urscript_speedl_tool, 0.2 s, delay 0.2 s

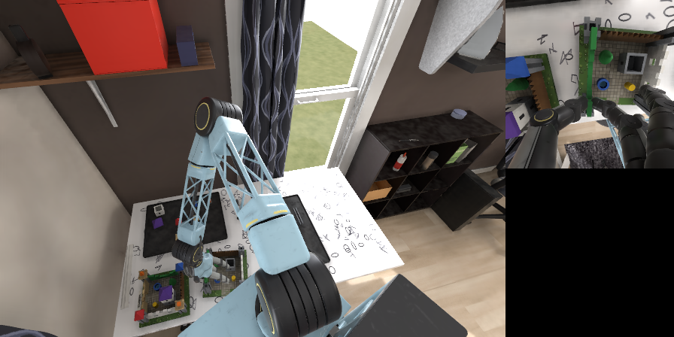R -208 1053 363, 7 100 3, 100 -7 7, 1, tips 0 -14 175, 30 95 176, 0 11 178, -30 95 176. Base. Camera 1168, 0 72 69, 100 0 0

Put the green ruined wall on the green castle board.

speedl(in_tool([-0.001, -0.002, 0.020, 0.00, 0.00, 0.00]), a=5)
rq_move(255)
set_thumb([0.000, 0.000, 0.000])
set_index([0.000, 0.000, 0.000])
set_middle([0.000, 0.000, 0.000])
set_ring([0.000, 0.000, 0.000])
set_base([0.000, 0.000, 0.00])
